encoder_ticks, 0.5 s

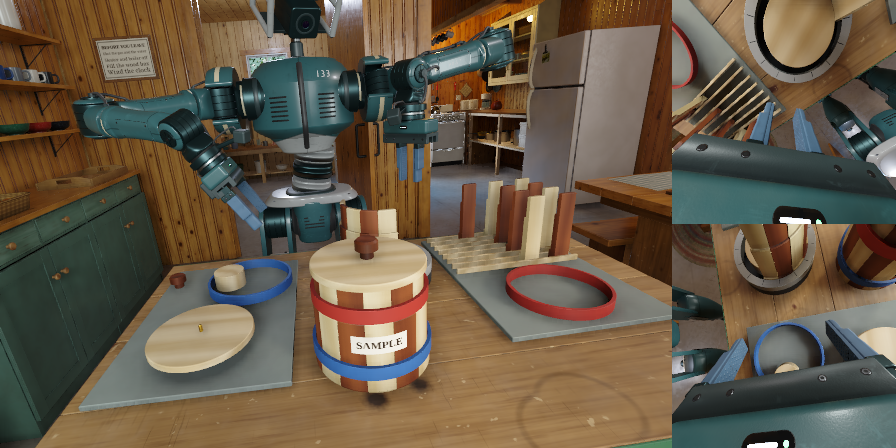R joints 86 53 -94 107 -72 58 137, 442 -118 172, 0 55 -84, 100 1 0, 110. L joints 112 56 -113 123 98 -80 13, 375 218 205, 0 0 -100, -77 -63 1, 28. Torso joints 483. Base. Camera 1155 -17 372, -95 7 -32, 10 99 -8
3022,2647,978,3263,1224,2705,3601,110,3323,2685,765,3447,3168,1139,2196,28,483,0,0,2048

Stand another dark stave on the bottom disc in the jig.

3022,2646,978,3263,1223,2705,3602,110,3336,2910,764,3493,3123,1066,1796,28,483,0,0,2048
